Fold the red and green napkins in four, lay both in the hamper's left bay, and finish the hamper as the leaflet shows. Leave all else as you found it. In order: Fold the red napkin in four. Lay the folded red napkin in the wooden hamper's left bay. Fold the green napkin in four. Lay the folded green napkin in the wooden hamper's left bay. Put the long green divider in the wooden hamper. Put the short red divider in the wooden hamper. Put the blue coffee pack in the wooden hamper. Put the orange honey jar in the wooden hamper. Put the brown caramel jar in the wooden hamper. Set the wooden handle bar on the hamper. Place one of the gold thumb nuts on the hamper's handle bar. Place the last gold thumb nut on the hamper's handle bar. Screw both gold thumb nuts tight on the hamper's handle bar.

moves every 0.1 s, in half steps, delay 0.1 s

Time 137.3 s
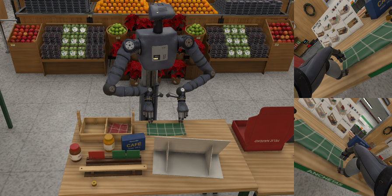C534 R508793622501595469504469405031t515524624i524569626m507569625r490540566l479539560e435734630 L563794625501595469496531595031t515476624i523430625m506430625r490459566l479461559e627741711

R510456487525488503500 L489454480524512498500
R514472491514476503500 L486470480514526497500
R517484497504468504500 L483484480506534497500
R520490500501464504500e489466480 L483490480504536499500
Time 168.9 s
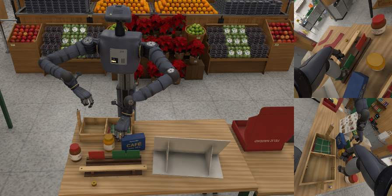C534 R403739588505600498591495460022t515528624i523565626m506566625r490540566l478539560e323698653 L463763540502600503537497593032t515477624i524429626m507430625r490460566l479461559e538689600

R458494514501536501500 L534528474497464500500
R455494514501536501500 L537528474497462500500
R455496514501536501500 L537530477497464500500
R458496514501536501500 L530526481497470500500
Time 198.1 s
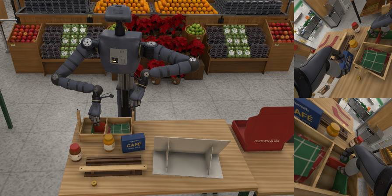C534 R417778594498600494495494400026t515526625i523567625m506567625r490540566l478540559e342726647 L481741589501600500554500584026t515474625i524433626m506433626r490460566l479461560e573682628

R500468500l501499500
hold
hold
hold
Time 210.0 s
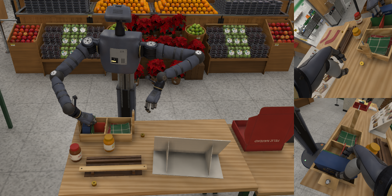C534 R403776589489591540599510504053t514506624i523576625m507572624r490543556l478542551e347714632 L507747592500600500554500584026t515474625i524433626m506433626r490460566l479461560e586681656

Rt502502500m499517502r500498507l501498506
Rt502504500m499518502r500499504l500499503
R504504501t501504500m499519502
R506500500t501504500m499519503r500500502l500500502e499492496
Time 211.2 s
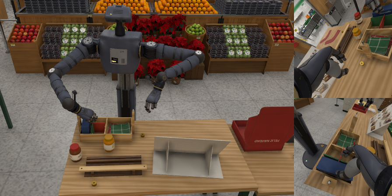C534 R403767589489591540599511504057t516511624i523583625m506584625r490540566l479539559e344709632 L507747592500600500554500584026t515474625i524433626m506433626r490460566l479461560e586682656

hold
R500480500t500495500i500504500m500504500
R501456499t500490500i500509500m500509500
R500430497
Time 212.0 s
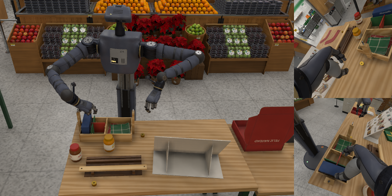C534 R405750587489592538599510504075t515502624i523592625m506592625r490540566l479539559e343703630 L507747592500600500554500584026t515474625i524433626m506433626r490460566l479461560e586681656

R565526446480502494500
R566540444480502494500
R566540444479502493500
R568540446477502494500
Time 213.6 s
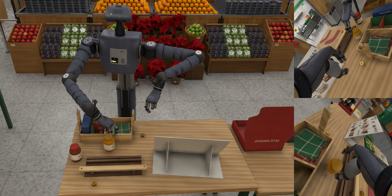C534 R441769555500600500600500499076t515501624i523592625m506592625r490540566l479539559e374711617 L507747592500600500554500584026t515474625i524433626m506433626r490460566l479461560e586681656

R500544497
R500536500
R500522500
R500508500
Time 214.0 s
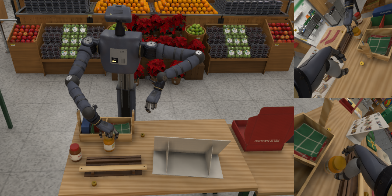C534 R441776555500600500600500499076t515501624i523592625m506592625r490540566l479539559e377714617 L507747592500600500554500584026t515474625i524433626m506433626r490460566l479461560e586681656

hold
R500500500
hold
Rt500505500i500496500m500496500
Rt500513500i500488500m500488500
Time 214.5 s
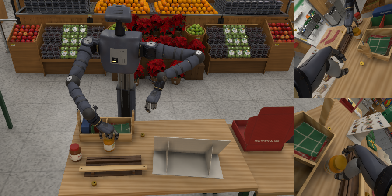C534 R441778554500600500600500499076t515501624i523592625m506592625r490540566l479539559e377715617 L507747592500600500554500584026t515474625i524433626m506433626r490460566l479461560e586681656

Ri500488500m500488500
Rt500512500i500488500m500488500
Rt499500500i500499500m500499500
Rt500510499i500496500m500496499r500500499l500500499
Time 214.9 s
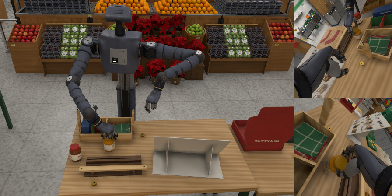C534 R441778554500600500600500499050t515514624i523579625m506578625r490540566l479539559e377715617 L507747592500600500554500584026t515474625i524433626m506433626r490460566l479461560e586681656

Rt502527494i499488498m500490497r500500497l500500497
Rt504542487i498479496m499481494
Rt504541486i498478495m499482494r500500497
R501494501t504543485i498474494m499478494r500500497l501501498
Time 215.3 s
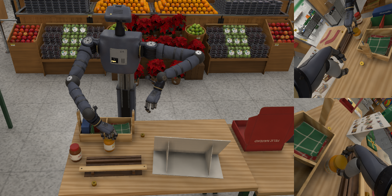C534 R441778554500600500600500499045t515518624i523579625m506577624r490540563l479539557e377715617 L507747592500600500554500584026t515474625i524433626m506433626r490460566l479461560e586681656

R501484501t504542485l501501498
R500466500t504539486i498475494m500481494r500500497l501501498
R499450499t504535489i498481496m500485495r500500497l500500498
R497448500t503528493i498485497m500489497l500500498
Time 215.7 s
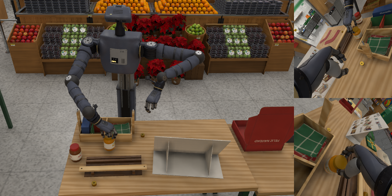C534 R441773554500600500600500499044t514517624i525578625m506575625r490540560l479540555e376714617 L507747592500600500554500584026t515474625i524433626m506433626r490460566l479461560e586682656

R499458501t503522495i498487498m500491498r500501497l500500498
R499474501t502519496i498489498m501493498l500501498
Rt502516497i498490498m501494498e497492497
Rt501515498i498490499r499501499l500501499
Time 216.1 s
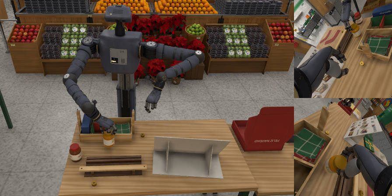C534 R441766554500600500600500499045t515517624i524578625m506576625r490541557l479541552e374711617 L507747592500600500554500584026t515474625i524433626m506433626r490460566l479461560e586681656

R501498501t502520496i498488498m500492498
Rt503528494i498484498m500489497r499501499
Rt503532492i498483497m500487497r500502499
Rt503533491i498482496m500486496
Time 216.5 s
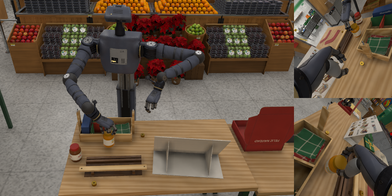C534 R441767554500600500600500499045t515517624i524578626m506575625r490542556l478542551e373710616 L507747592500600500554500584026t515474625i524433626m506433626r490460566l479461560e586681656

Ri498480496m500485496
Rt503531492i498481496m500486496
Rt503530492i498482496m500487496
R501496501t503528493i498483497m500488497
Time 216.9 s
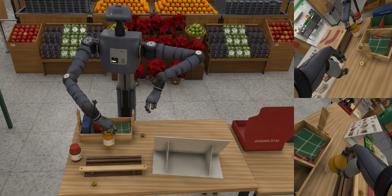C534 R441767554500600500600500499045t515517625i524578626m506575625r490543556l478542551e373710616 L507747592500600500554500584026t515474625i524433626m506433626r490460566l479461560e586681656

Rt502526494i498485497m500490497
R496488507500504500500t502523495i498486498m500491498
R489470517500510500500t502522496i498487498
R478454528500518500500
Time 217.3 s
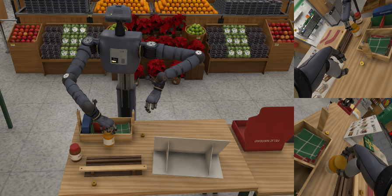C534 R441765555500600500600500496045t515516625i524578626m506575625r490543556l478542551e373710617 L507747592500600500554500584026t515474625i524433626m506433626r490460566l479461560e586681656

R468444544500528500500t502521496e414478527
R461450554500534500500m500491498e407474535
R461464554500534500500
R462476553501534499500t502523495m500491497
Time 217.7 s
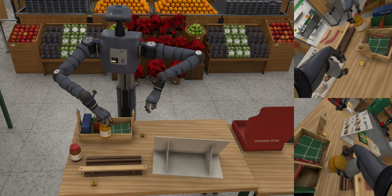C534 R434756565499600500597501476045t515516625i524578626m506575625r490543556l478542551e356706622 L507747592500600500554500584026t515474625i524433626m506433626r490460566l478461560e586681656

R464482551501534499500
R464482551501534499500t502524495i498486498m500490497
R462482553500536500500t503525494i498485497
R465482547500532500500t503526494i498484497m500489497
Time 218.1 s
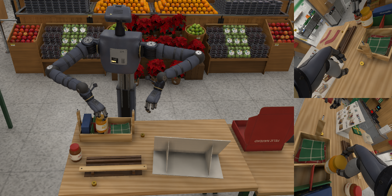C534 R426752575500600500588500452045t515516625i524578626m506575625r490543556l478542551e341704632 L507747592500600500554500584026t515474625i524433626m506433626r490460566l479461560e586681656

R472484537503524500500
R485488521503514500500t502526494
R494496509500506500500
hold
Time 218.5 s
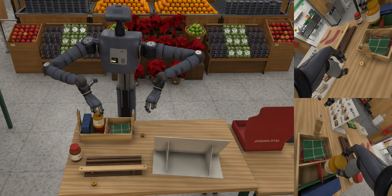C534 R420750582500600500579500439045t516516625i524578626m506575625r490543556l478542551e334703639 L507747592500600500554500584026t515474625i524433626m506433626r490460566l479461560e586681656

R500498500
hold
hold
hold
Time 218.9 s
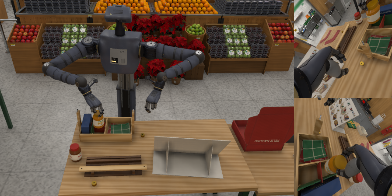C534 R420750582500600500579500439045t516516625i524578626m506575625r490543556l478542551e334703639 L507747592500600500554500584026t515474625i524433626m506433626r490460566l479461560e586681656

R499496501
hold
hold
hold
R494508497504502499500
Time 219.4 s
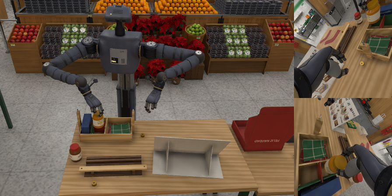C534 R420750582500600500579500439045t516516625i524578626m506575625r490543556l478542551e333703639 L507747592500600500554500584026t515474625i524433626m506433626r490460566l478461560e586681656

R489524494507502496500
R490546499
R496564501
R500578503
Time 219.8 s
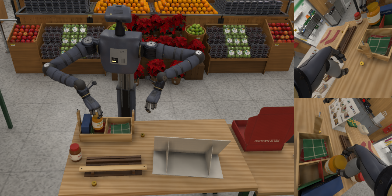C534 R419755581502600503579500438045t515516625i524578626m506575625r490543556l478542551e333705641 L507747592500600500554500584026t515474625i524433626m506433626r490460566l479461560e586681656

R503580500e511532506
R503564500e510522501
R501540501
R500524503
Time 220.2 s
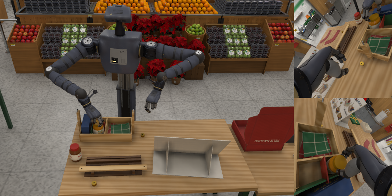C534 R419772581502600503579500438045t515516625i524578626m506575625r490543556l478542551e336712642 L507747592500600500554500584026t515474625i524433626m506433626r490460566l479461560e586681656

R500514500
R500504500
hold
hold
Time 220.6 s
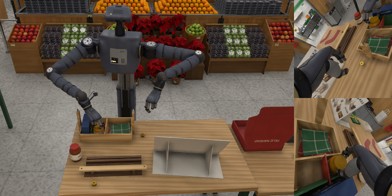C534 R419775581502600503579500438045t515516625i524578626m506575625r490543556l478542551e336713642 L507747592500600500554500584026t515474625i524433626m506433626r490460566l479461560e586682656

R499504501t501520496i499488498m500492498
Rt500507499i499496499m500497499
Rt500499500i500501500m500501500
R499502501t500498500i500502500m500502500
Rt500497500i500503500m500503500
Rt500496500i500504500m500504500
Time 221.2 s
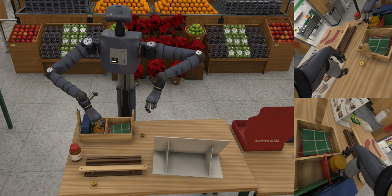C534 R419775581502600503579500438049t515514625i524580626m506577625r490543556l478542551e336713642 L507747592500600500554500584026t515474625i524433626m506433626r490460566l478461560e586682656

Rt500491500i500510500m500511500r500498504l500499501
Rt500493500i500506500m500509500r500499503l501498505
Rr500498507l500499504
Rr500499504l500499503
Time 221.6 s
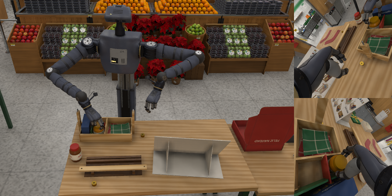C534 R419776582502600503579500438065t515507625i524588626m506586625r490542558l478541553e336713642 L507747592500600500554500584026t515474625i524433626m506433626r490460566l479461560e586682656

Rr500500504l500500502
Rr500500502
Rr500500502l500500502
R500494500r500500502
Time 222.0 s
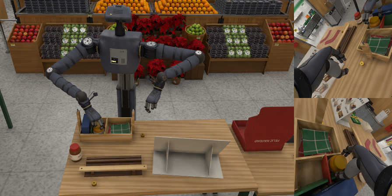C534 R419776582502600503579500438067t515506625i524588626m506587625r490541564l478540557e336713642 L507747592500600500554500584026t515474625i524433626m506433626r490460566l479461560e586682656

R499488501r500500502l500500502
R499474501r500499501
R501462501r500499501
R501458499l501499501
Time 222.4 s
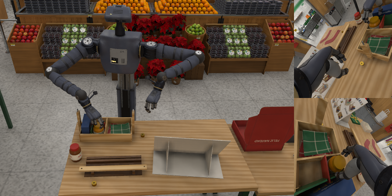C534 R419772582502600503579500438067t515506625i524588626m506587625r490541566l478540559e336712642 L507747592500600500554500584026t515474625i524433626m506433626r490460566l479461560e586682656

R500464500
R500480500
hold
hold
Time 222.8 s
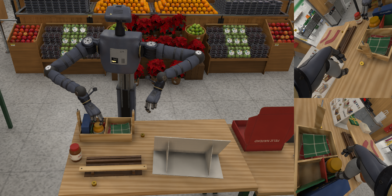C534 R419766582502600503579500438067t515506625i524588626m506588625r490540566l479539560e335709642 L507747592500600500554500584026t515474625i524433626m506433626r490460566l479461560e586682656

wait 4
R501500499
hold
hold
hold
R489500480500504500500t500496500i500505500m500505500
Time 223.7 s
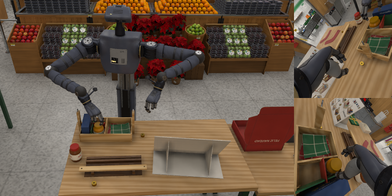C534 R419766581502600503579500438067t515506625i524588626m506588625r490540566l479539560e335710641 L507747592500600500554500584026t515474625i524433626m506433626r490460566l479461560e586682656

R476500459500512500500
R464500437499520501500t500496500
R456502420499524501500
R450502411499524501500e515490479
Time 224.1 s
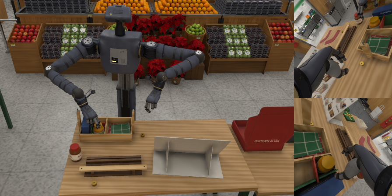C534 R413766571502600502572500430075t515502625i524592626m506592625r490540566l479539560e336709640 L507747592500600500554500584026t515474625i524433626m506433626r490460566l478461560e586682656

R450500411499526501500
R450502411497526503500
R450506411497526503500
R450506408497526503500
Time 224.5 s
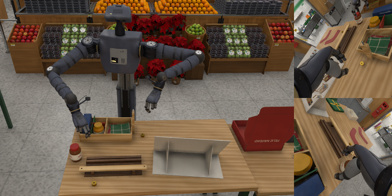C534 R403767552501600502558501418076t515501625i524592626m506592625r490540566l479539560e340708635 L507747592500600500554500584026t515474625i524433626m506433626r490460566l479461560e586681656

R451504413497526503500
R460502430497522503500
R470502451499514501500
R484502476499508501500
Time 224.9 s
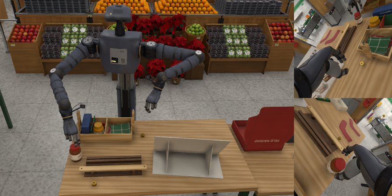C534 R393768536500600501543501410076t515501625i524592626m506592625r490540566l479539560e348708628 L507747592500600500554500584026t515474625i524433626m506433626r490460566l479461560e586681656

R496500493
hold
hold
R499512499
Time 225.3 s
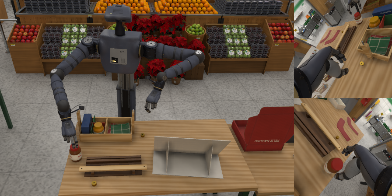C534 R392768534500600501541501409076t515501625i524592626m506592625r490540566l479539560e350708627 L507747592500600500554500584026t515474625i524433626m506433626r490460566l479461560e586681656

R499526496
R500536494e511510497
R500536494e513510496
R497530497e510510499
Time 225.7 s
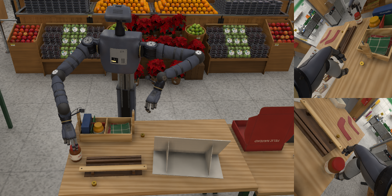C534 R392774533499600501541501409076t515501625i524592626m506592625r490540566l479539560e351710626 L507747592500600500554500584026t515474625i524433626m506433626r490460566l479461560e586681656

R500518500
R499510501
R500502500
hold
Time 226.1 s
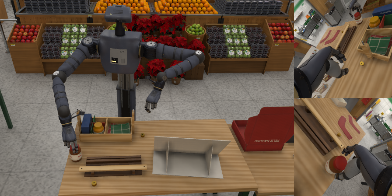C534 R392777532500600501541501409076t515501625i524592626m506592625r490540566l479539560e353711626 L507747592500600500554500584026t515474625i524433626m506433626r490460566l478461560e586682656

hold
Rt500504500i500496500m500496500
Rt500511500i500489500m500488500
Rt500511500i500489500m500488500
Rt500511500i500489500m500488500
Rt500510500i500490500m500495500
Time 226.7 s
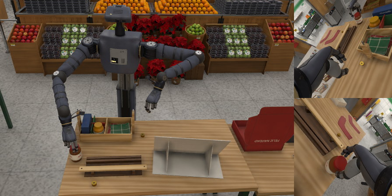C534 R392777532499600500541501409058t515510625i524583626m506583625r490540566l479539560e353711626 L507747592500600500554500584026t515474625i524433626m506433626r490460566l479461560e586682656

Rt500508500i500495500m500495500
Rt500498500i500499500m500500501
Rt501515497i499492498m500492498r500500499l500500499
Rt502532492i498483496m500485495r500500497l500500497
Rt504544485i497477494m499479492l501500497
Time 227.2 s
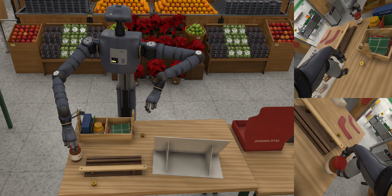C534 R392777532499600500541501409047t515515624i524577625m506576625r490540566l479539559e353711626 L507747592500600500554500584026t515474625i524433626m506433626r490460566l479461560e586682656

Rr500500497
R501492501t504543485i498476494m499479493r500500497l501501497
R501484501t504540487i498477495m500480494
R500466500t503535490i498479496m501482495r500500497
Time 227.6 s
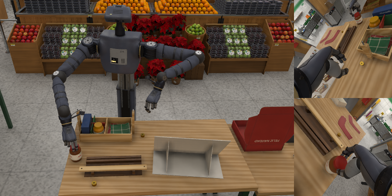C534 R392777533499600501541501409044t515516624i524576625m505575625r490540562l479539555e353711626 L507747592500600500554500584026t515474625i524433626m506433626r490460566l479461560e586682656

R500452500t503529492i498483497m501486496r500500497l500500498
R501448501t502523495i498486497m500489497l500500498
R500456503t501517497i499489498m500492498r500501497l500500498
R501472501t501513498i499491499m500494499l500501498
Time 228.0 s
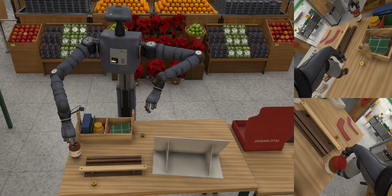C534 R392768533499600500541501409045t515515624i524576625m506575625r491540559l479540553e350708626 L507747592500600500554500584026t515474625i524433626m506433626r490460566l479461560e586682656

Rt501512499i499492499m500495499
Rt501515498m500494499r499501499
Rt502522496i498488498m500491497l500501500
R501494504t503528494i498485497m500488496r499502499
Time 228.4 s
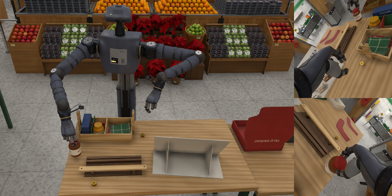C534 R392766532499600501541501409046t515514625i524576626m506575626r490541557l479541551e350707626 L507747592500600500554500584026t515474625i524433626m506433626r490460566l479461560e586682656

R507484521499496499500
R513470541499492499500t503529493i498484496m500487496
R522454564500488500500i498484497
R529442582500484500500t502528494e449476534
